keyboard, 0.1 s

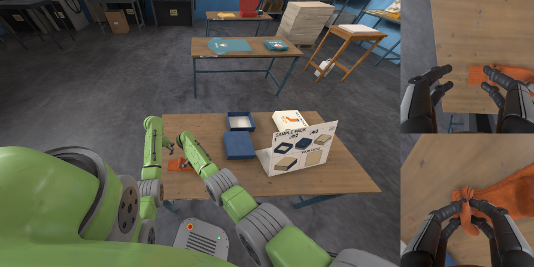R -18 798 354, 22 96 -14, -83 26 49, 0, tips 19 -7 147, 18 9 146, -18 10 145, -18 -9 147. L -222 732 425, 0 100 0, 100 0 6, 57, tips 18 37 147, 18 -36 146, -18 -36 147, -18 36 147. Base. Camera 838, 0 79 61, 100 0 0

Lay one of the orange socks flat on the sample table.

R> a1 x1
